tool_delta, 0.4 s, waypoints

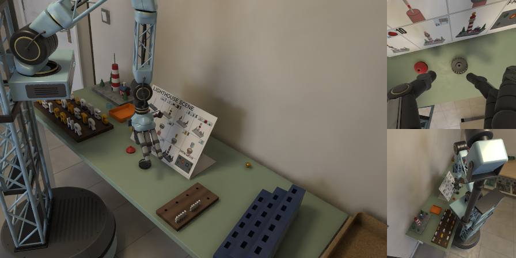R -162 857 1173, 1 100 -3, 52 -3 -85, 71, tips 0 -48 176, 30 122 160, 0 46 178, -30 124 157. Base. Camera 951, 4 54 84, 100 -8 0

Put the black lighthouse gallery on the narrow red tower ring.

R498529535499500496501t500500500i500504496m500500500r500500500 B500500500
